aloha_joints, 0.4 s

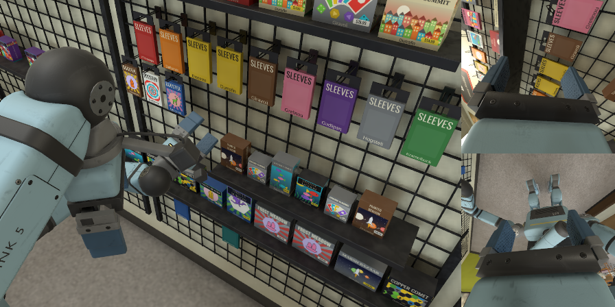R joints 157 0 -113 54 156 -115 55, 433 18 1632, 0 0 -100, 0 -100 0, 94. L joints 59 59 -36 122 -22 -75 -31, 593 443 1418, 76 47 45, 35 29 -89, 94. Torso joints 319. Camera 522 -309 1990, 14 74 -65, 98 -18 0
[1.037, 1.022, -0.623, 2.134, -0.377, -1.307, -0.544, 1.00, 2.739, 0.002, -1.968, 0.935, 2.729, -2.010, 0.959, 1.00, 0.319]

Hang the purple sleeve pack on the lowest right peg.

[1.097, 0.574, -0.547, 1.780, -0.600, -1.508, -0.090, 1.00, 2.739, 0.002, -1.968, 0.937, 2.730, -2.009, 0.960, 1.00, 0.320]
